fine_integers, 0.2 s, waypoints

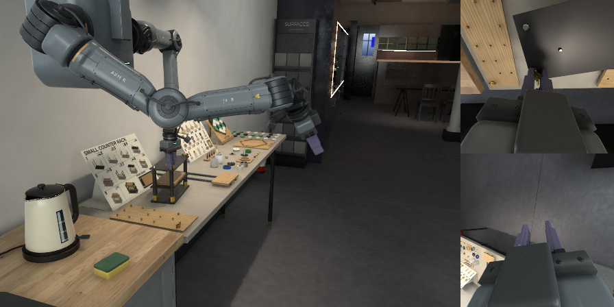R 706 45 415, 45 37 -81, 18 -93 -33, 33. L 87 470 181, 0 0 -100, 37 93 0, 15. Base. Camera 631 -1096 690, -16 95 -26, 98 17 2
70616,4523,41474,-26768,-1381,-7010,3343,8743,47036,18144,-5888,-30839,-56,1513,0,0,0

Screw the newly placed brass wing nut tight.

70646,4535,41500,-26765,-1380,-7016,3333,8802,47085,18145,-5796,-30871,-107,3612,3,5,0
